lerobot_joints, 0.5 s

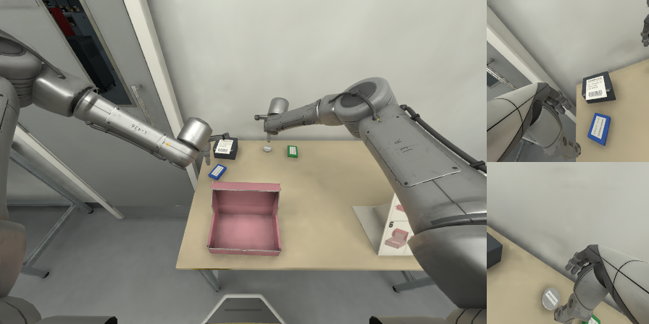R joints 93 28 -121 62 76 -33 76, 871 -131 114, 0 0 -100, 100 -4 0, 75, tips 11 5 134, 25 97 136, 7 97 135, -12 97 132. L joints 104 51 -122 124 43 -67 135, 641 155 174, 8 -2 -100, -92 -38 -7, 66, tips 12 -10 134, 25 -93 136, 7 -92 135, -12 -93 132. Torso joints 817. Base. Head 0 45. Camera 139 0 638, 70 0 -71, 0 -100 0
{"right_j1.pos": 92.9, "right_j2.pos": 28.2, "right_j3.pos": -120.7, "right_j4.pos": 61.5, "right_j5.pos": 76.2, "right_j6.pos": -32.5, "right_j7.pos": 75.8, "right_grip.pos": 73, "right_thumb_x.pos": 11.2, "right_thumb_y.pos": 5.3, "right_thumb_z.pos": 133.9, "right_index_x.pos": 24.8, "right_index_y.pos": 97.1, "right_index_z.pos": 135.5, "right_middle_x.pos": 6.8, "right_middle_y.pos": 96.8, "right_middle_z.pos": 135.4, "right_ring_x.pos": -11.5, "right_ring_y.pos": 97.5, "right_ring_z.pos": 131.6, "left_j1.pos": 103.6, "left_j2.pos": 51.5, "left_j3.pos": -122.1, "left_j4.pos": 123.8, "left_j5.pos": 43.2, "left_j6.pos": -66.8, "left_j7.pos": 135.2, "left_grip.pos": 64, "left_thumb_x.pos": 11.9, "left_thumb_y.pos": -9.6, "left_thumb_z.pos": 133.8, "left_index_x.pos": 25.1, "left_index_y.pos": -92.5, "left_index_z.pos": 135.7, "left_middle_x.pos": 6.6, "left_middle_y.pos": -92.0, "left_middle_z.pos": 135.3, "left_ring_x.pos": -11.7, "left_ring_y.pos": -92.8, "left_ring_z.pos": 131.5, "t1.pos": 817.2, "forward.pos": 0.0, "left.pos": 0.0, "turn_left.pos": 0.0, "pan.pos": 0.0, "tilt.pos": 44.9}

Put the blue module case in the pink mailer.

{"right_j1.pos": 93.1, "right_j2.pos": 28.3, "right_j3.pos": -120.7, "right_j4.pos": 61.7, "right_j5.pos": 76.1, "right_j6.pos": -32.6, "right_j7.pos": 76.0, "right_grip.pos": 73, "right_thumb_x.pos": 10.8, "right_thumb_y.pos": 5.0, "right_thumb_z.pos": 133.9, "right_index_x.pos": 24.7, "right_index_y.pos": 97.3, "right_index_z.pos": 135.5, "right_middle_x.pos": 6.8, "right_middle_y.pos": 97.1, "right_middle_z.pos": 135.4, "right_ring_x.pos": -11.5, "right_ring_y.pos": 97.7, "right_ring_z.pos": 131.6, "left_j1.pos": 101.7, "left_j2.pos": 41.1, "left_j3.pos": -118.4, "left_j4.pos": 111.9, "left_j5.pos": 61.1, "left_j6.pos": -74.8, "left_j7.pos": 144.3, "left_grip.pos": 71, "left_thumb_x.pos": 10.8, "left_thumb_y.pos": -6.1, "left_thumb_z.pos": 133.6, "left_index_x.pos": 25.1, "left_index_y.pos": -95.9, "left_index_z.pos": 135.7, "left_middle_x.pos": 6.6, "left_middle_y.pos": -96.4, "left_middle_z.pos": 135.2, "left_ring_x.pos": -11.7, "left_ring_y.pos": -96.4, "left_ring_z.pos": 131.5, "t1.pos": 816.0, "forward.pos": 0.2, "left.pos": 0.1, "turn_left.pos": 0.0, "pan.pos": 0.0, "tilt.pos": 44.9}
